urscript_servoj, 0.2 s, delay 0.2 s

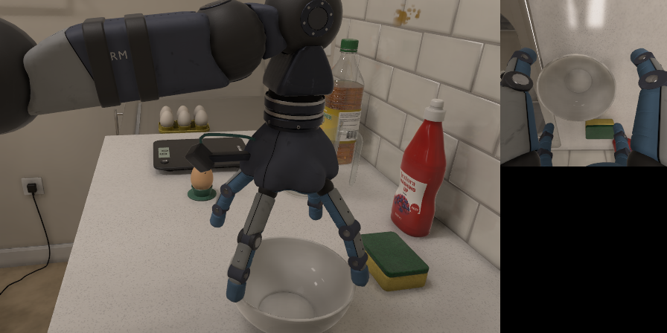R joints -4 57 52 0 -108 -41, 564 41 1007, 0 0 -100, 71 71 0, 150, tips 0 -93 143, 93 0 142, 0 93 143, -92 0 143. Torso joints 438. Base. Camera 436 -333 1281, 21 89 -41, 98 -21 4
servoj([-0.0724, 0.9865, 0.9032, 0.0060, -1.8913, -0.7192])
rq_move(0)
set_thumb([0.000, -0.093, 0.143])
set_index([0.093, 0.000, 0.142])
set_middle([0.000, 0.093, 0.143])
set_ring([-0.092, 0.000, 0.143])
set_torso([0.438])
set_base([0.000, 0.000, 0.0000])

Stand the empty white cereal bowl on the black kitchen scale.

servoj([-0.0494, 1.0423, 0.7836, 0.0043, -1.8248, -0.7410])
set_index([0.093, 0.000, 0.143])
set_middle([0.000, 0.094, 0.142])
set_ring([-0.093, 0.000, 0.143])
set_base([0.000, 0.000, 0.0001])
